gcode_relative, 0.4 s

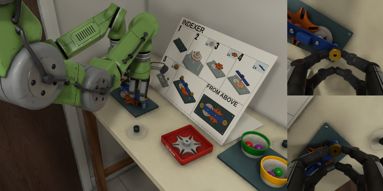R 472 47 59, -5 6 -100, -72 -69 0, 20, tips 18 -17 146, 18 19 146, -18 6 142, -18 -6 142. L 498 193 60, 12 7 -99, -47 88 0, 20, tips 18 18 146, 18 -18 146, -18 -6 141, -18 6 141. Base. Camera 63 -575 569, 47 68 -56, 82 -58 -1

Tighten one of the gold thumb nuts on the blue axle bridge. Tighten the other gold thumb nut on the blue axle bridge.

T1 G91 G1 X13.8 Y3.1 Z0.4 A-0.2 B0.0 C-51.0 S5.0
T2 G91 G1 X-0.3 Y-15.0 Z0.6 A0.0 B0.0 C-51.1 S5.3
